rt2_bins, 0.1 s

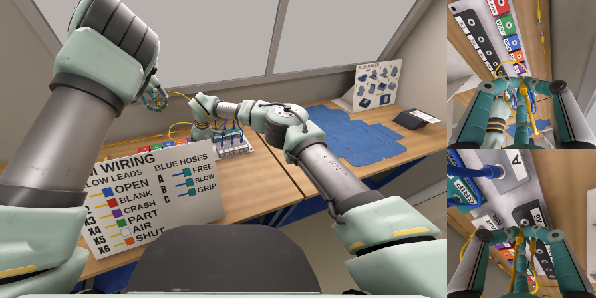R 609 101 78, 18 11 -98, -80 59 -8, 7, tips 0 -13 143, 10 5 143, -10 5 143. L 653 263 258, 17 -12 -98, 84 53 8, 7, tips 0 13 144, 10 -5 143, -10 -5 143. Base. Head 0 46. Camera 109 1 577, 69 0 -72, 0 -100 0

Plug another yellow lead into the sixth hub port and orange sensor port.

0 127 127 125 128 128 128 220 128 128 128 128 128 128 128 128 128 128 128 128 128 128 128 213 128 128 128 128 128 128 128 128 128 128 128 128 128 128
